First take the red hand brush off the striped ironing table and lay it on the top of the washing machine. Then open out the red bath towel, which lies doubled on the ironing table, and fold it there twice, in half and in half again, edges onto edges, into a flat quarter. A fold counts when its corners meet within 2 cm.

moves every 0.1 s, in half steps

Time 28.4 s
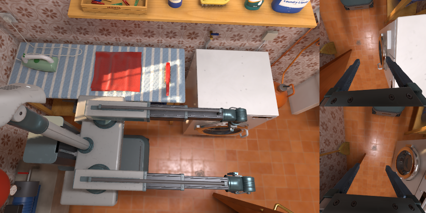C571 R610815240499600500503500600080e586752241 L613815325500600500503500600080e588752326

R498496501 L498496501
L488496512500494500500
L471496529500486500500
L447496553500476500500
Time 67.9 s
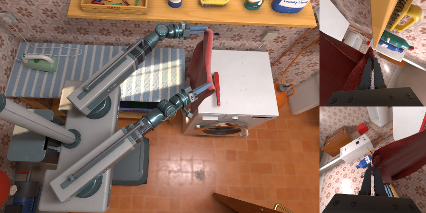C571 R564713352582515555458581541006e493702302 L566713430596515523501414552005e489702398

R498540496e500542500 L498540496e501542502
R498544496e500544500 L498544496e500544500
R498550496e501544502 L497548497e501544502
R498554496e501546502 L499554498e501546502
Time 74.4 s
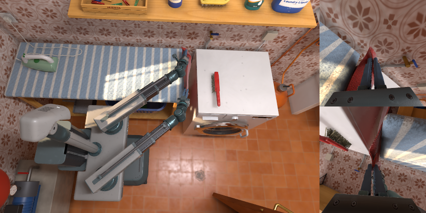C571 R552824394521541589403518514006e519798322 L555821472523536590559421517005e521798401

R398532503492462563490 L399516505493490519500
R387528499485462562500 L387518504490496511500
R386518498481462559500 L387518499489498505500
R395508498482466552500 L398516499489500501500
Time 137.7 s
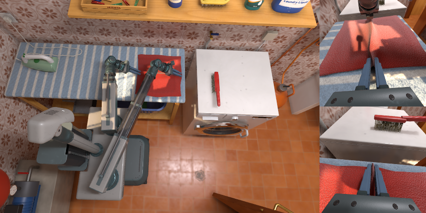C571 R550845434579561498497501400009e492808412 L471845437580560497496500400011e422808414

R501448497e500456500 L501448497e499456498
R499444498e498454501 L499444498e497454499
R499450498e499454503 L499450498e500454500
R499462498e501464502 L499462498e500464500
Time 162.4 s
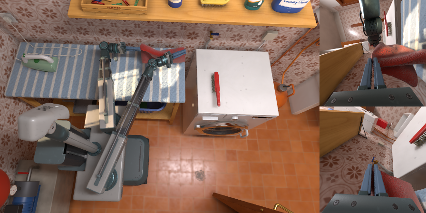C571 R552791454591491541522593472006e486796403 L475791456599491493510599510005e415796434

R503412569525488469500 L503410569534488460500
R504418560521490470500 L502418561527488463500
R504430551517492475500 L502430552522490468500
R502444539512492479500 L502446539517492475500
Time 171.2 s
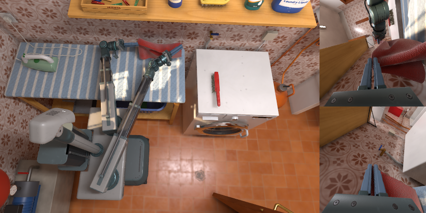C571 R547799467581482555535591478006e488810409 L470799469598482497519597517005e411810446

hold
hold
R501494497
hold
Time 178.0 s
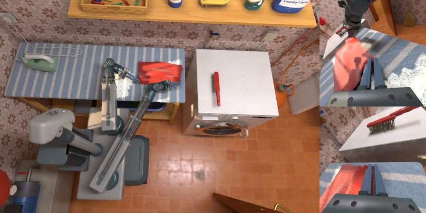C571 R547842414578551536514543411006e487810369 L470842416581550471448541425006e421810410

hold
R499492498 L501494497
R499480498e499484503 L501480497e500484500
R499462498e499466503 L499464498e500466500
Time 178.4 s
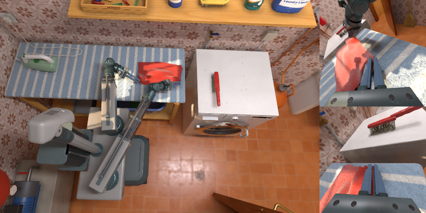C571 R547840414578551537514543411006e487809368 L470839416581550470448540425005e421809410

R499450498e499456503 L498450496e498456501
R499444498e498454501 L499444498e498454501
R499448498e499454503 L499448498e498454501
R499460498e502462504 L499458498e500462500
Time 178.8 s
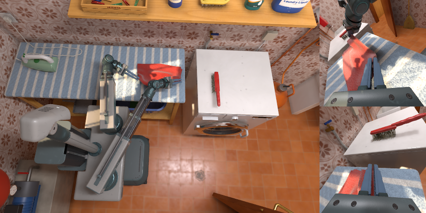C571 R547830414578550537515543411006e487799368 L470830416581550470448540425004e421799410

R501478497 L501476497
hold
hold
R500498500
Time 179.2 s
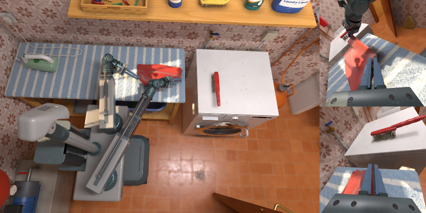C571 R547828414578551537514543411006e487796368 L470828416581550470448540425004e421796410

hold
R499498498 L499498498
R497508495498498505500 L498508496496500506500
R498522490497496512500 L497522493491502518500
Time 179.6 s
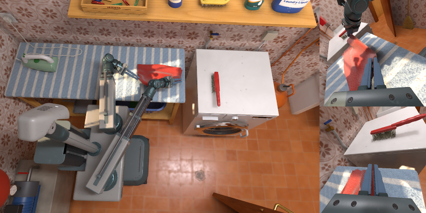C571 R547829414576553537514542411006e488796368 L470829416579553469446537424004e421796410

R498538486492492521500 L496538486486502531500
R495548485490488527500 L495550485482500542500
R495548485491490528500 L495548485482496542500
R496540486489492525500 L496540486485492538500
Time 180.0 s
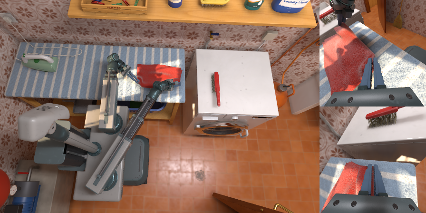C571 R546838411564567538513540409006e494796365 L469838413565566463440514421004e428796412

R498530490491494519500 L498528490490492531500
R497520495493496514500 L497520493493494523500
R498510496497498508500 L497510495497496512500
L498502496
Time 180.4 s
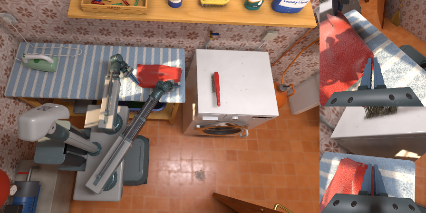C571 R546843410555575537512537408006e498796365 L469843412555574462443500418005e432796411

hold
R499498498
L499498498500500500518
hold
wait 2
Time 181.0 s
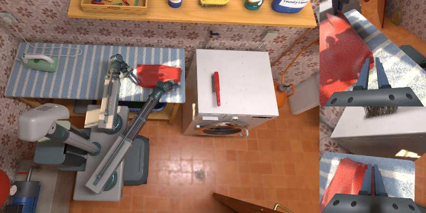C571 R546843410555575537512537408006e498796365 L468843412555575463443500418017e432796411

hold
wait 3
L502498499
hold
hold
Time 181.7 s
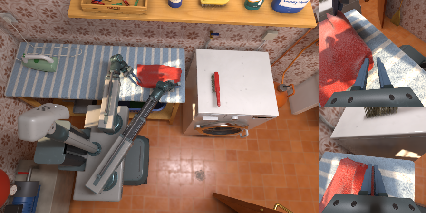C571 R546843410555575537512537408006e498796365 L469843412555575462443500418022e433796411

hold
L498480501493498490500
L501460506486494480500
L522448527484492474500
L551448549484492474500
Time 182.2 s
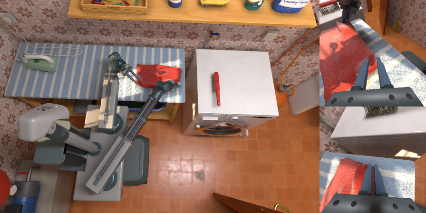C571 R546843410555575537512537408006e498796365 L470837415564565459446500416023e429796416

L573460561489494481500
L583474561492496488500
L591484557497498493500
L592490552498500496478
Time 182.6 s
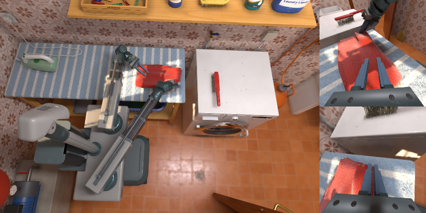C571 R546843410555575537512537408006e498796365 L488831428571556457449500414023e440796430

L595496544502504499500
L596500537503506501500
L598504531503508503500
L599508529504508505500
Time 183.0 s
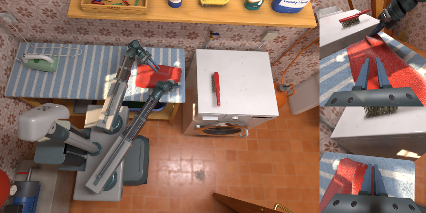C571 R546843410555575537512537408006e498796365 L509832436569557454445500417012e458796441

L600510522505510506500
L601512517505510506500
L600516511506510508500
L597518504509510509500
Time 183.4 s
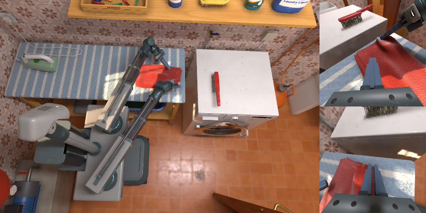C571 R546843410555575537512537408006e498796365 L530835440561562452438500421000e481796448

L590520498510508511500
L574518494509506509500
L554512493508506507500
L536508492504504505500
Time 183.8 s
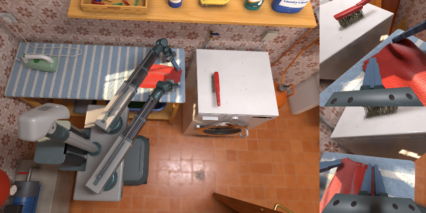C571 R546843410555575537512537408006e498796365 L547840439554569452434500425000e499796449

L518502496
hold
L499496498502500499500
hold
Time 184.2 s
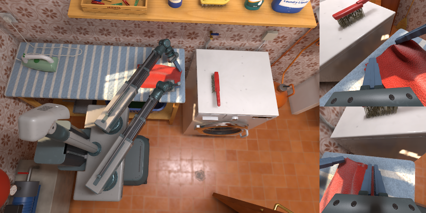C571 R546843410555575537512537408006e498796365 L549841439553570453433500425000e502796448

L497496499501500502500
R498496496 L497502499503500505500
R499496494 L499510498506500508500
R499496494 L499512498508500507500
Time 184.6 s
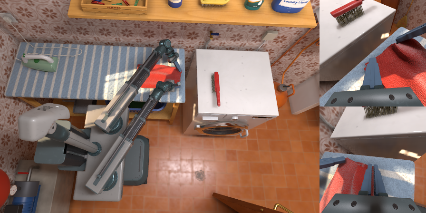C571 R546843410555575537512537408006e498796365 L549842439551572454433500425000e503796447

R499496494 L499508498507500506500
L499502498
hold
L497496499501500502500
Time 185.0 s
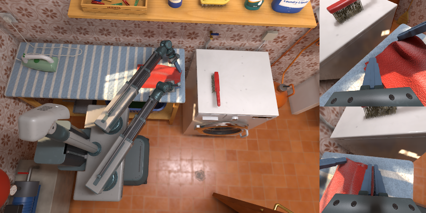C571 R546843409555575537512537408006e498796364 L549844439549576456433500425000e504796446

hold
L499496498
hold
L501498502
L501498506
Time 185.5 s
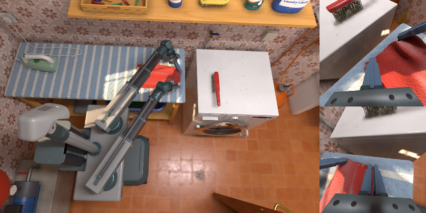C571 R546843409555575537512537408006e498796364 L549844439548576457433500425000e505796446

L501498511
L500496513
L500496513
L500496513502500499500
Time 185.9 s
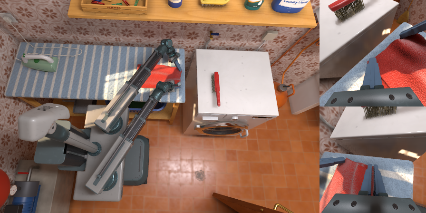C571 R546843409555575537512537408006e498796364 L549844442548576457433500425000e505796449

L500498509
L500496504
hold
L498496501
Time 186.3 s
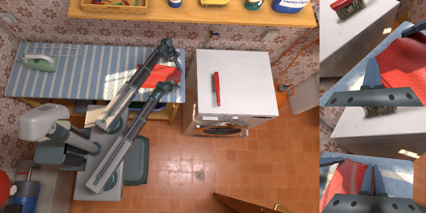C571 R546843409555575537512537408006e498796364 L550844444548576457433500425000e505796450

hold
hold
L499484498495500494500
L501474497490498489500
L509476496490482489500
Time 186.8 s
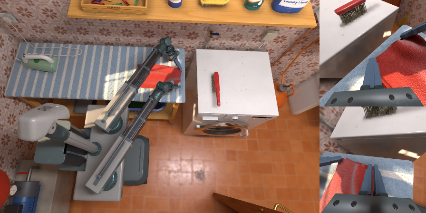C571 R546843409555575537512537408006e498796364 L550842444553572455435500424000e504796452

L520484491495466494500
R498496496 L521494488500460500500
L516504488503462505500
L507512492504472509500
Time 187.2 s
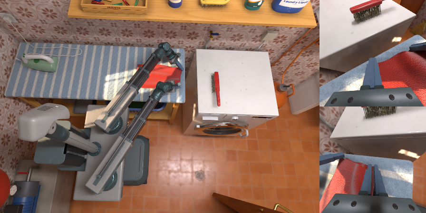C571 R546843409555575537512537408006e498796364 L554841442562572468455499411000e501796442

L501516497508482512500
L497510499
L497502499502496504500
hold
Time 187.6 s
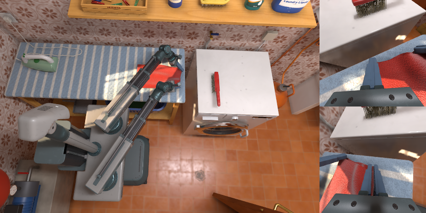C571 R546843409555575537512537408006e498796364 L554844442560576476463500407000e502796437

L499496498
hold
hold
hold
hold
L497496497
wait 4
L500504500503500505500
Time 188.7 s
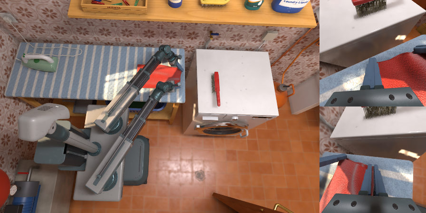C571 R546843409555575537512537408006e498796364 L554844442560576476463500407000e501796437

L500512500505500511500
L500514500506500513500
L499510498504500509500
L499504498503500505500
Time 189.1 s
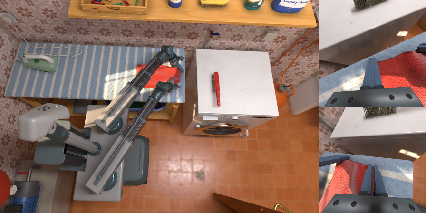C571 R546843409555575537512537408006e498796364 L554847442554581479463500407000e505796436

hold
hold
hold
R497498495
R498500490498500501500
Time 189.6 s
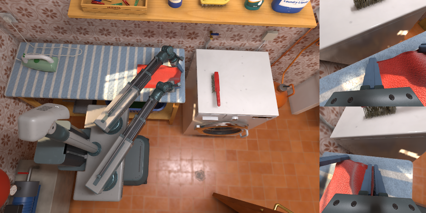C571 R545843408555575537512537408006e498796364 L554848442553582479463500407000e505796436

R499500487
R499500487
R499500487
R497498488
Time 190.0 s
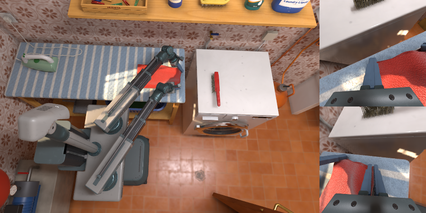C571 R545843406555575537511536408006e498796362 L554848442553582479463500407000e505796436

R498498490500500500500
R497498495
hold
hold
R498498496498500501500 L500482500495500489500
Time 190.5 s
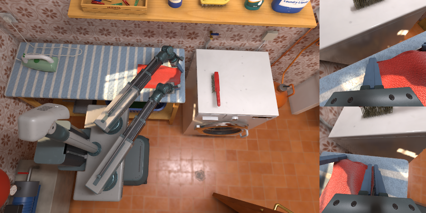C571 R545843406554575537511537408006e498796362 L554847442554582479463500407000e505796436

L497466503492500477500
L485450516488500470500
L474442525488498466500
L468450535490496474500
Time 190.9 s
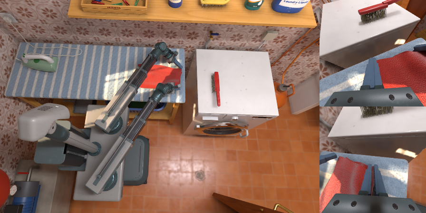C571 R545844406554576536511536407006e498796361 L550838446570567473464500407000e495796441

L468466535494496483500
L474478530498498490500
L479486521497498495500
L487490510498498496500
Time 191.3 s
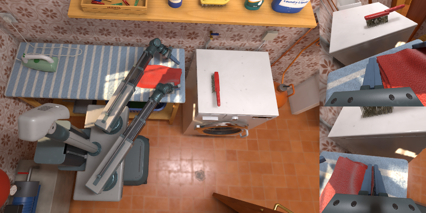C571 R545844405554576536511536407006e498796361 L545835452574561473466500406000e488796447

hold
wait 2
R499498498500500500520
hold
hold
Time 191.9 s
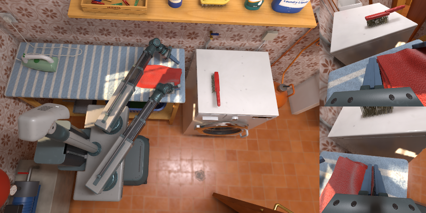C571 R545844406554576536511536407006e498796362 L545834452575561473466500406000e487796447

hold
hold
hold
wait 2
R497492499 L499492498
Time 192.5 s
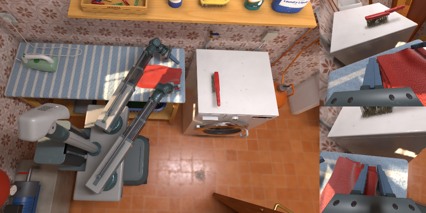C571 R545844405554576536511536407026e498796362 L545834452575561473466500406000e487796447

R497478499e500484500 L499478498e501484502
R499464498e501468502 L499464498e501468502
R499460498e503462501 L499458498e501462502
R499468498e501472502 L499468498e501472502
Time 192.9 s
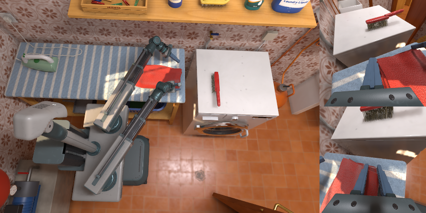C571 R545838406554576536511536407026e498791362 L545829452575561473466500406000e487791447

hold
hold
hold
hold
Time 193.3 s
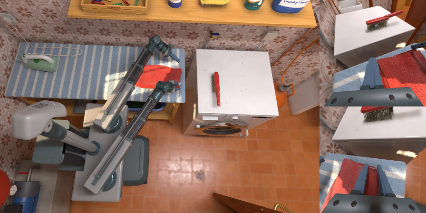C571 R545837406554576536511536407026e498789362 L545828452575561473466500406000e487789447

R498490492505498497500
R495482485512498497500
R493480470521498501500
R491482462524498509500
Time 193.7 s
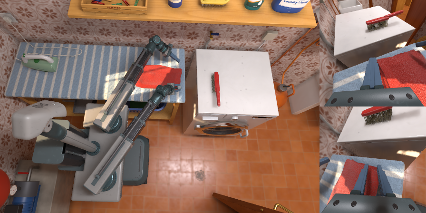C571 R544834402554572545512546412026e497789355 L545828452575561473466500406000e487789447

R491488462521498512500
R491494467517500514500
R493496475513500514500
R495496480510500511500
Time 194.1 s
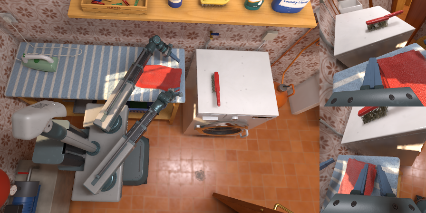C571 R543834396547571553508556418026e498789343 L545828452575561473466500406000e487789447

R497496488
hold
hold
hold
R503500505503500507474 L504502489502500504500
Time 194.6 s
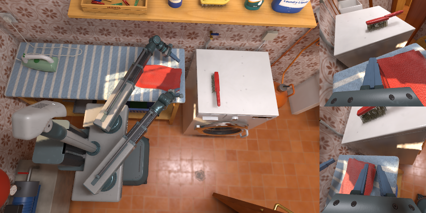C571 R542834395546571554507558419026e499789341 L545828452575561473466500406000e487789447

R504504514508500516500 L510508480503502507500
R508506523509500524500 L517516470505502511500
R507508530511500528500 L522522466505502515500
R510510535507500530500 L524528460507502519500
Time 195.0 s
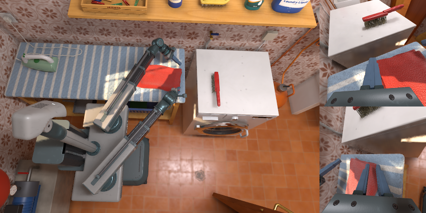C571 R544835399534574559497563423012e507789344 L549831447570567474465500406000e492789442

R510514535503502530500 L523532463507502521500
R509518533496502529500 L519534465509502524500
R507520530492502526500 L517538470511500528500
R504520518489502518500 L510536480512500530500
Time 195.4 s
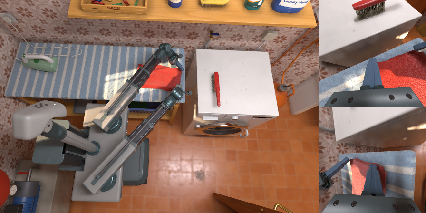C571 R546840407519580557483560422000e518789352 L553840440556580478464500407000e503789434

R501518506486502513500 L504530489511500528500
R498514501488500508500 L500522496508500523500
R499508498492500506500 L499514498507500515500
R499502498495500503500 L499504498503500507500
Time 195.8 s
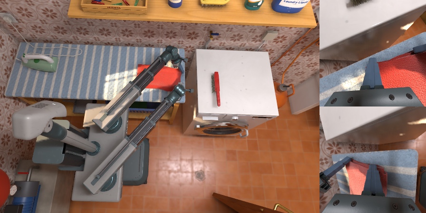C571 R546843408513586550478551417000e522789358 L554845439542589484464500407000e511789430

hold
R497496499
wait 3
R497496499
hold
hold
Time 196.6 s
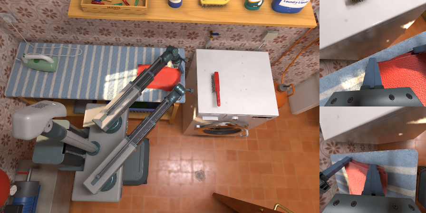C571 R546843408513586549478550416000e522789359 L554846439541590484464500407000e512789430

hold
R497500499496500502500 L494498501501500502500
R497504499495500503500 L490500502502500504500
R499506498492500502500 L490500502502500504500
R498506496492500502500 L493500499502500504500
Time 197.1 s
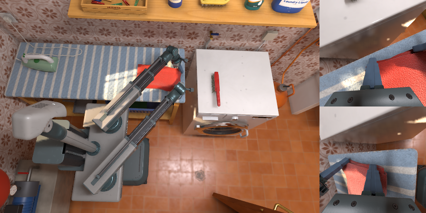C571 R546845408512588545477547415000e523789361 L553846439539591485464500407000e512789430

R499506498490500502500 L495502498503500507500
R499506498492500502500 L497506499505500511500
R497502499494500501500
R497498499498500501500 L499498498
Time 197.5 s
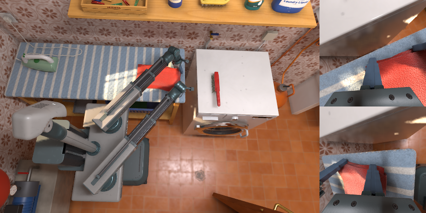C571 R546846408511591540477542412000e523789364 L553848439534593487464500407000e514789429

hold
hold
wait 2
R499496494
R500496491
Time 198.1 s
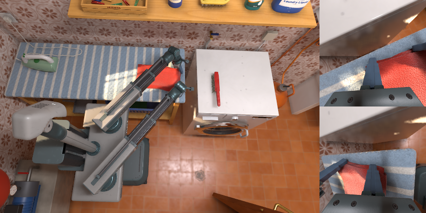C571 R546846408510591540477542412000e524789363 L553848439534593487464500407000e514789429

R501496488
R500496487
R500496487
R499496487
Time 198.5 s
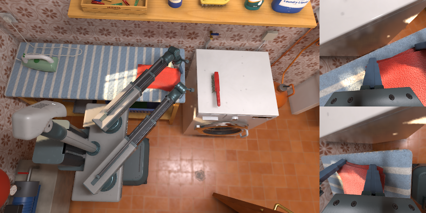C571 R546846406510591541477542412000e524789361 L553848439534593487464500407000e514789429

L499496498
hold
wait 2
R500498496
R502500495496500500500
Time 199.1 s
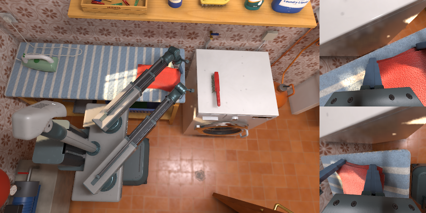C571 R546846405510591540477542412000e524789361 L553848439534593487464500407000e514789429

R500500491
R499498489
R500496487
R500496487
